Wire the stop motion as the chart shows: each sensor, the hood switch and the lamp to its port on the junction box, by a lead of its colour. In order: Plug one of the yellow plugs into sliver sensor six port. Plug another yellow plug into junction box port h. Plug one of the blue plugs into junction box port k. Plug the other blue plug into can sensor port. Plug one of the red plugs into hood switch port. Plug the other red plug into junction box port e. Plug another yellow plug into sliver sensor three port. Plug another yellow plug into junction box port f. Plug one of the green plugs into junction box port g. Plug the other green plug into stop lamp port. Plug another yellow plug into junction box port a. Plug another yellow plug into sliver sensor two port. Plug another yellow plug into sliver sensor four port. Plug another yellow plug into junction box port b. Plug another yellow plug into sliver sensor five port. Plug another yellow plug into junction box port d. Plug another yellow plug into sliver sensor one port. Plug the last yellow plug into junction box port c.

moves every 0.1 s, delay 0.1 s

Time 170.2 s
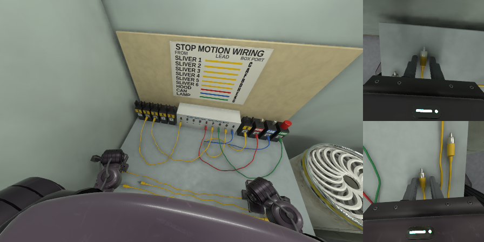C551 R580668266525597496481501402027e565608182 L419668300474596505520501598027e418609210 E510552

hold
hold
hold
L500500500
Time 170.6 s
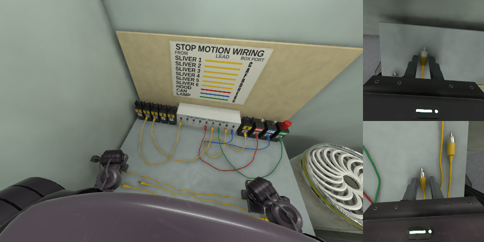C551 R580668266525597496481500402027e565608182 L419668300474596506520500598018e418608209 E510552

hold
hold
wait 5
R500500501
hold
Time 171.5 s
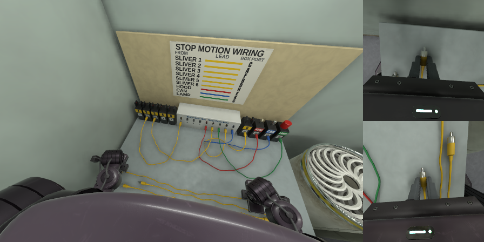C551 R580668267525597496481500402013e565608182 L419668300474596506520500598013e418608209 E510552

hold
hold
R498493501 L502496500
R496485503 L503492501
R495477506 L504487501
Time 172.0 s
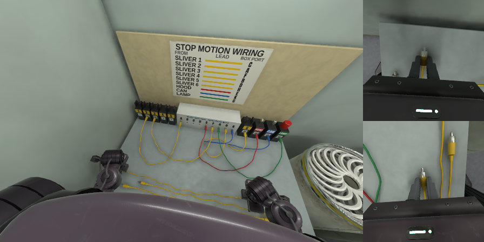C551 R579667267525597496481501402013e564609182 L419667300474596506520500598013e418608209 E510552

R493474508500499500500 L505482502
R489479514501494499500 L507478504500501500500
R485487520502489498500 L510477507500503500500
R484491524503486498500 L512482512501507500500
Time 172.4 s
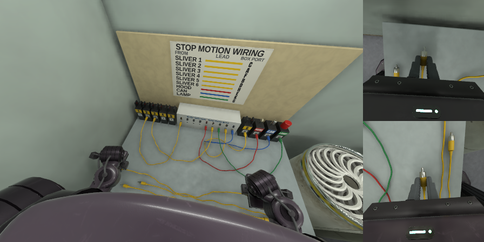C551 R576657271526597498485501401013e559612186 L422660301474596506521500598013e413607212 E510552

R482492525504484499500e511509517 L514488517502511499500
R481492525504484499500 L514490519503513499500
R480492524503485499500 L514490518504513500500
R481492524503484498500 L514491518504514500500
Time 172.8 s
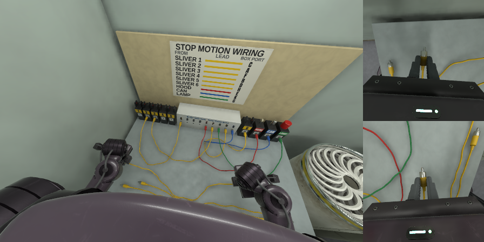C551 R569653281528596507506506400013e565616193 L426654307476596511533498594013e412610217 E510552

R481492525504484498500 L513491519503514499500
R482491525504484499500 L514491519503513499500
R482491524503484499500 L515490518504513500500
R481492523503485499500 L515490518504513500500
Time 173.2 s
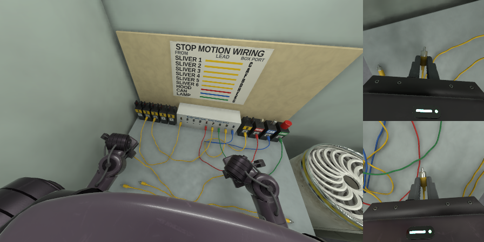C551 R560649294528594520533511406013e569620203 L433650317480596522554492584013e415613222 E510552

R481492523504485499500e499506522 L515491518503513500500
R481492524504484499500 L515491517503513500500
R480492524504484498500 L515490517503514500500
R479492524504484498500 L515492517503514500500
